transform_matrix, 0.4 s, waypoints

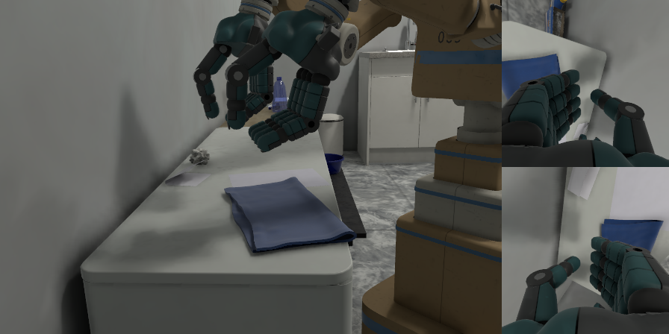R 773 -145 183, 33 -13 -94, -81 47 -35, 19, tips 0 -24 180, 43 21 183, 14 21 183, -14 21 183, -43 21 183. L 853 35 185, 50 -31 -81, 70 -40 59, 19, tips 0 24 180, 43 -21 183, 14 -21 183, -14 -21 183, -43 -21 183. Camera 1286 561 292, -61 -75 -25, -77 64 -4
right matrix: -0.487 -0.810 0.327 0.773 -0.872 0.472 -0.132 -0.145 -0.048 -0.349 -0.936 0.183; gripper: 0.019; thumb: 0.000 -0.024 0.180; index: 0.043 0.021 0.183; middle: 0.014 0.021 0.183; ring: -0.014 0.021 0.183; little: -0.043 0.021 0.183
left matrix: 0.507 0.705 0.497 0.853 0.862 -0.401 -0.311 0.035 -0.020 0.586 -0.810 0.185; gripper: 0.019; thumb: 0.000 0.024 0.180; index: 0.043 -0.021 0.183; middle: 0.014 -0.021 0.183; ring: -0.014 -0.021 0.183; little: -0.043 -0.021 0.183

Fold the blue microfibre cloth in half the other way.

right matrix: -0.540 -0.777 0.325 0.773 -0.839 0.528 -0.132 -0.145 -0.069 -0.344 -0.936 0.178; index: 0.043 0.022 0.183; middle: 0.014 0.022 0.183; ring: -0.014 0.022 0.184; little: -0.043 0.022 0.183
left matrix: 0.517 0.696 0.498 0.853 0.856 -0.415 -0.308 0.038 -0.008 0.586 -0.810 0.184; ring: -0.014 -0.022 0.183
